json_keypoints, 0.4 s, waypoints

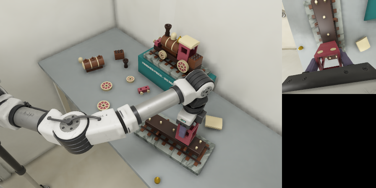R 765 -401 141, 0 0 -100, 95 30 0, 58. Base. Camera 372 -666 813, 39 55 -74, 81 -58 0
{"arm": {"points": [765.2, -401.3, 261.4, 728.0, -413.2, 141.5, 801.9, -389.6, 141.3]}, "base": [0.0, 0.0, 0.000]}

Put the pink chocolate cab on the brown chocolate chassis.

{"arm": {"points": [774.4, -403.0, 257.8, 741.7, -413.4, 137.9, 806.5, -392.7, 137.7]}, "base": [0.0, -0.1, 0.000]}
